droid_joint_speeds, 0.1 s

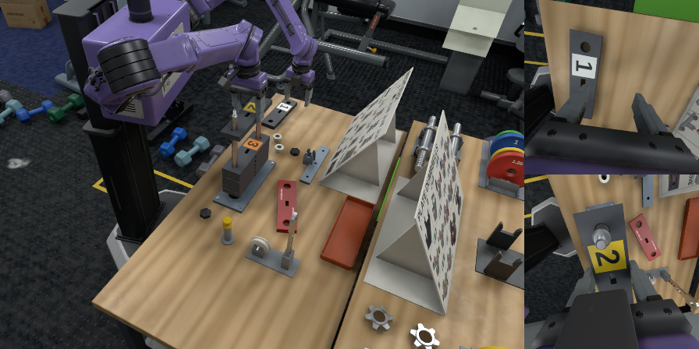R joints 140 40 60 123 -33 -91 21, 391 -117 1006, 7 -1 -100, 97 -24 7, 58. L joints 127 46 32 106 -53 -66 -47, 489 272 827, 0 0 -100, 95 -30 0, 72. Torso joints 687. Base. Camera 589 -991 1631, -12 71 -69, 98 21 5

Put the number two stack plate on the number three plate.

[-0.27, 0.04, 0.01, 0.13, -0.41, 0.16, 0.13, 0.49, -0.01, 0.00, 0.00, -0.01, 0.00, 0.00, -0.01, 0.23, 0.000, 0.000, 0.000, 0.00]
